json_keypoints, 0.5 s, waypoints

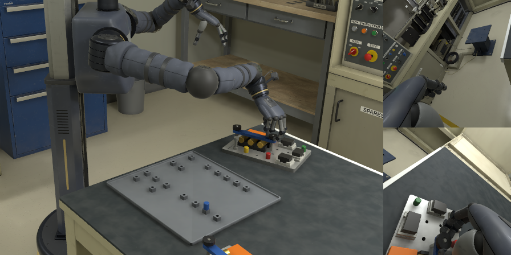R 616 -202 74, 2 0 -100, 63 -77 1, 21, tips 11 28 124, 24 64 125, 6 63 125, -10 43 56, -22 42 51. L 420 294 257, 0 0 -100, -100 0 0, 96, tips 15 12 123, 21 -106 124, 4 -106 125, -12 -107 122, -28 -104 102. Base. Camera 281 -1793 802, 3 91 -41, 100 -2 3
{"right": {"points": [613.9, -202.8, 193.8, 603.0, -186.5, 73.7, 628.7, -218.0, 73.9], "thumb": [10.7, 28.0, 123.9], "index": [24.1, 63.8, 124.9], "middle": [5.9, 63.5, 124.8], "ring": [-10.1, 43.2, 55.7], "little": [-21.9, 41.8, 51.0]}, "left": {"points": [420.3, 293.8, 376.9, 362.4, 293.8, 256.8, 478.4, 293.9, 256.9], "thumb": [15.1, 12.0, 123.1], "index": [21.1, -105.7, 124.2], "middle": [4.0, -106.2, 125.3], "ring": [-12.5, -106.9, 121.5], "little": [-28.1, -104.4, 102.2]}, "base": [0.0, 0.0, 0.000]}

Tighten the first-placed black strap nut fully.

{"right": {"points": [618.0, -200.3, 193.7, 613.7, -190.8, 73.7, 626.4, -208.7, 73.8], "thumb": [21.6, 49.8, 117.2], "index": [22.0, 54.1, 122.1], "middle": [5.6, 53.3, 120.0], "ring": [-10.4, 42.7, 55.8], "little": [-21.5, 41.8, 51.0]}, "left": {"points": [421.8, 294.4, 376.1, 363.7, 294.3, 256.2, 479.7, 294.3, 256.1]}}
